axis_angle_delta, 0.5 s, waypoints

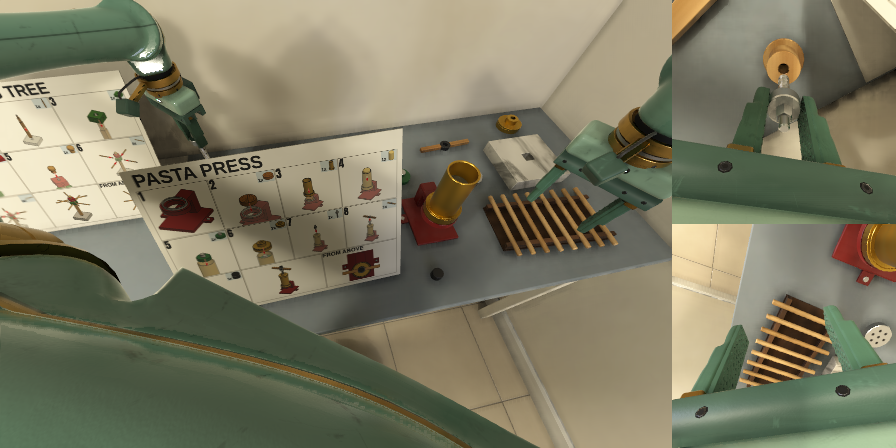R 484 -192 209, -1 -1 -100, 37 93 -1, 69. L 421 508 137, 0 0 -100, 18 98 0, 27. Base. Camera 132 29 546, 46 21 -86, 42 -91 0

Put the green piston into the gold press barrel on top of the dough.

right position: 0.7 1.1 -0.2; rotation: 0.57 -0.82 -0.04 0.3
left position: 0.1 -0.1 19.8; rotation: -0.24 0.97 0.08 0.2; gripper: 0.0
base: 0.0 0.0 0.0
